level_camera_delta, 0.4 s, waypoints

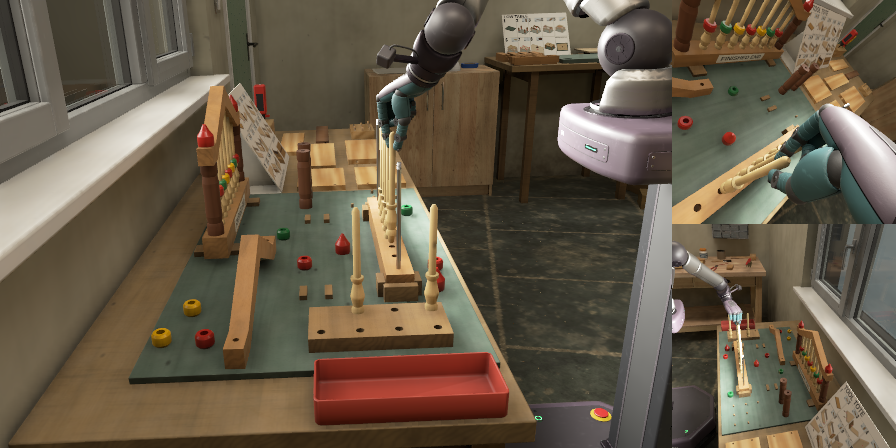R 98 244 1071, -3 100 6, -52 -6 85, 1, tips 16 34 125, 17 56 126, 6 44 64, -10 43 57, -21 42 52. Base. Camera 510, -1 35 94, 100 3 0

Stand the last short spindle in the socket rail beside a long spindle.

R500524500500500500499t501507498i501494498m500500500r500500500l500500500 B500500500
